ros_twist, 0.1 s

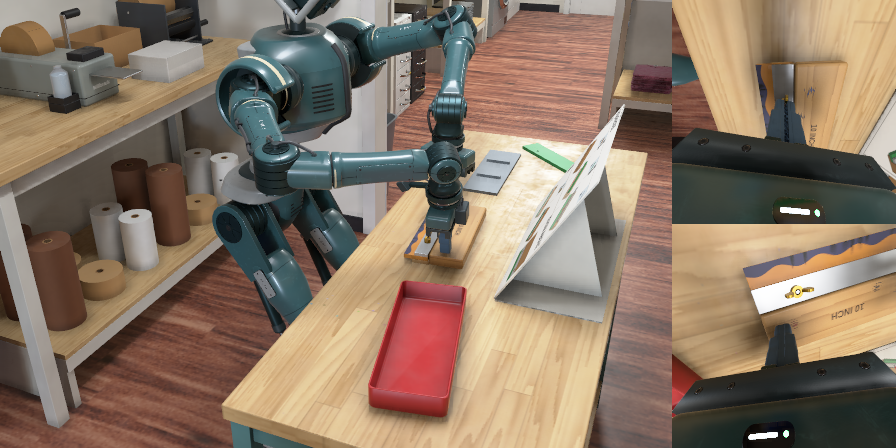R 516 -240 38, -4 26 -97, -16 95 26, 0. L 444 -71 54, 0 0 -100, 99 -10 0, 2. Base. Camera 991 -1452 760, -46 76 -46, 86 50 -3

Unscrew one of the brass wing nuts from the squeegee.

right_twist: {linear: {x: 0.000, y: 0.000, z: 0.000}, angular: {x: 0.00, y: 0.00, z: 0.00}}
right_gripper: {position: 0.000}
left_twist: {linear: {x: -0.004, y: 0.001, z: -0.007}, angular: {x: -0.01, y: 0.00, z: 0.03}}
left_gripper: {position: 0.042}
cmd_vel: {linear: {x: 0.000, y: 0.000}, angular: {z: 0.00}}
